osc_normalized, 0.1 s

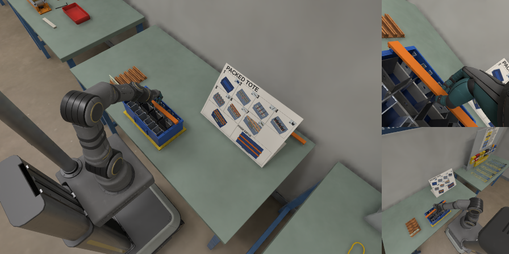R 401 177 126, -1 1 -100, 99 12 -1, 14, tips 12 24 105, 14 51 106, 4 51 105. Base. Camera 61 -450 1031, 36 39 -85, 74 -67 0

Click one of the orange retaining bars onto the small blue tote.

[-0.002, 0.002, -0.001, 0.004, 0.005, -0.007, 1.00, 0.000, 0.000, 0.000, 0.000, 0.000, 0.000, 0.000, 0.000, 0.000, 0.000, 0.000, 0.000]
